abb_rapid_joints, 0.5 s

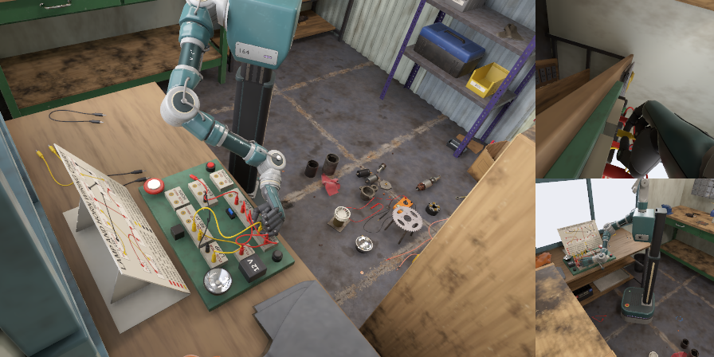R joints 62 -1 -114 82 -15 -79 41, 561 155 838, 81 -43 -39, 50 86 8, 0, tips 17 36 105, 19 56 107, 6 45 63, -10 43 56, -22 42 51. Torso joints 724. Base. Camera 1211 182 1791, -67 -3 -74, -19 97 14
MoveAbsJ [62.4,-0.9,-113.9,81.5,-15.4,-78.5,40.8], vmax, fine, tool0;
g_MoveTo 0.0;
Set_thumb [17.0,36.1,105.1];
Set_index [18.6,56.4,107.4];
Set_middle [6.1,45.4,62.8];
Set_ring [-9.7,43.5,55.5];
Set_little [-22.0,41.9,50.6];
Set_torso [724.3];
Set_base [0.0,0.0,0.0];

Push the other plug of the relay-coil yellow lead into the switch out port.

MoveAbsJ [61.9,-1.2,-114.3,80.6,-15.6,-78.2,41.0], vmax, fine, tool0;
Set_thumb [20.8,50.0,97.6];
Set_index [21.5,42.8,99.8];
Set_middle [6.1,45.5,62.8];
Set_ring [-9.9,42.8,55.6];
Set_little [-21.4,41.5,51.0];
